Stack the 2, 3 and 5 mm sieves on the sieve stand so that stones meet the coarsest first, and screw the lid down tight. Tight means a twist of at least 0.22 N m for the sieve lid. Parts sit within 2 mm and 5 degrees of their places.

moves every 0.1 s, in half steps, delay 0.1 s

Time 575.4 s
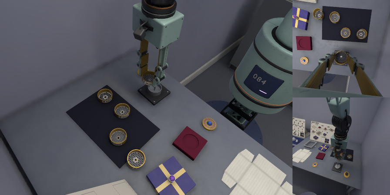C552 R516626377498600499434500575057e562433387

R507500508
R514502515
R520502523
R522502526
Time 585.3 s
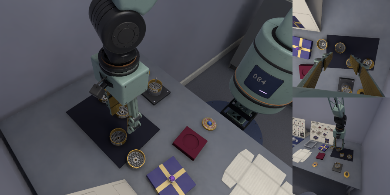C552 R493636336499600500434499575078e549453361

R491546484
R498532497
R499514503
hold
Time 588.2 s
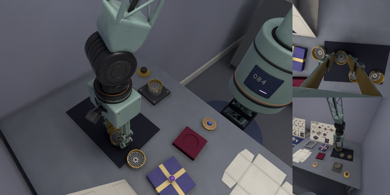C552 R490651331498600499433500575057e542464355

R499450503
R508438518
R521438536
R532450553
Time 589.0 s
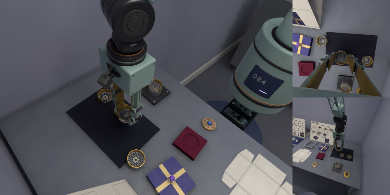C552 R498633345497600498433500575057e553447367

R545472573
R547474572
R550478573
R548486574
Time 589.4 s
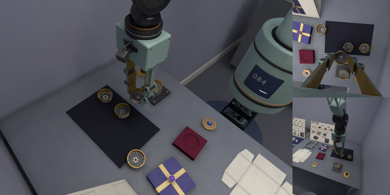C552 R509627362497600498434500575057e560436379

R545492576
R544498574
R542500571
R538506561
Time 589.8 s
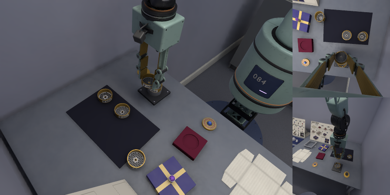C552 R517625375497600498433500575057e563433387

R532512546
R517520525
R507520508
R500514500
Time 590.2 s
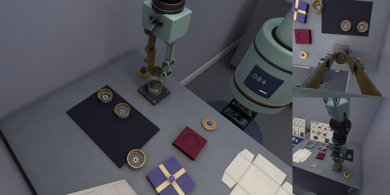C552 R523627385498600498433500575057e562432392

hold
hold
hold
R500502500
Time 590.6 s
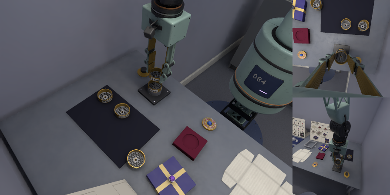C552 R524629385498600499434500575057e561434392

R499506498
R499508498
R499508498
R500510500
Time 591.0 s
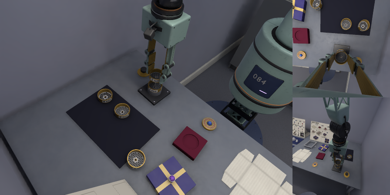C552 R524630385498600499434500575057e560435391

R500512500
R500512500
R500512500
R499512498
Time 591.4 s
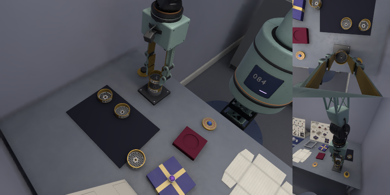C552 R524633385498600499434500575057e557436391

R499512498
R502512499
R502512499
R500512500
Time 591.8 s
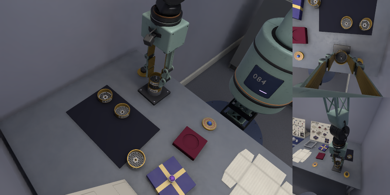C552 R524635385498600499433499575057e556438390

R500510500
R500512500
R500510500
R500510500
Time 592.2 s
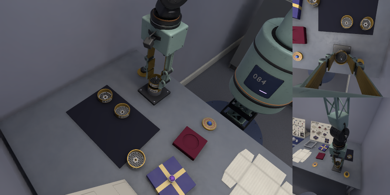C552 R524638385499600499434500575057e553440390

R500510500
R500510500
R500508500
hold
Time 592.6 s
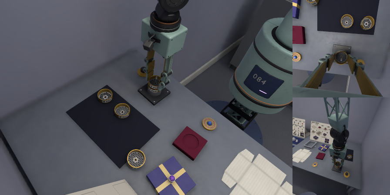C552 R524640385498600499433500575057e552441390

R500502500
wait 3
R500502500
hold
R500504500
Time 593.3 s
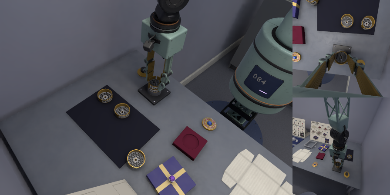C552 R524641385498600499433500575057e551442390

R500504500
R500504500
R500504500
hold
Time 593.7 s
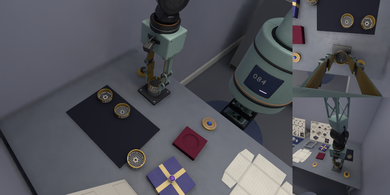C552 R524641385498600499433500575057e550443389

hold
hold
R500500500
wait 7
R500500500500500500519
hold
hold
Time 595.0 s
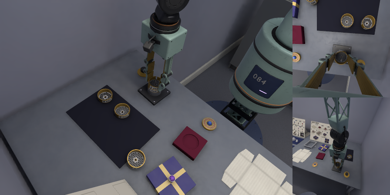C552 R524641385498600499434500575069e551443389

hold
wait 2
R502492499
R501480497
R500460496
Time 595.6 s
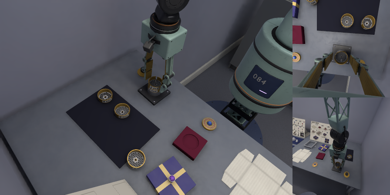C552 R524641385498600499434500575076e551442389

R497448488
R492454458
R484474426
R479496406503500501500
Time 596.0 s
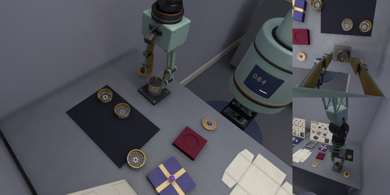C552 R523631381498600499434499575076e559435388

R478504399502500503500
R478508397502498503500
R478508399500498504500
R479508401500500504500
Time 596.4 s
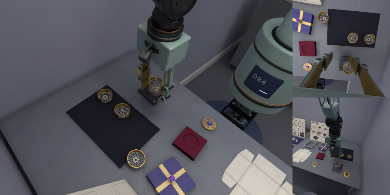C552 R519631361497600502433496574076e561438373

R478508399500500504500
R479508394500500504500
R481508393500500504500
R479510394500500504500
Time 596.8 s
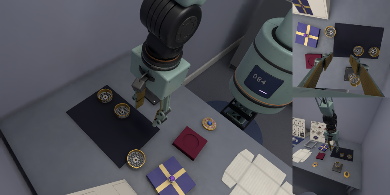C552 R514633340494600505434493574076e562442358

R476512396501500506500
R477516402
R479522410499498505500
R482538441
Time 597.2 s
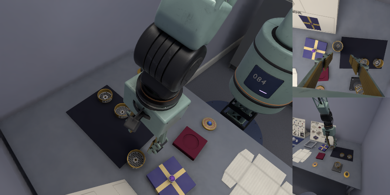C552 R510635319492599508434489574076e563449344

R487554470498500504500
R491550493
R496534500
R500514504
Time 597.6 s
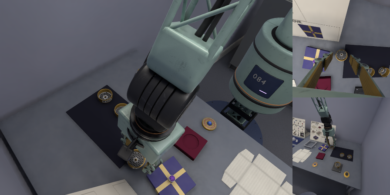C552 R507644310491599508434488574076e559458336

hold
hold
hold
R497508502500500500497
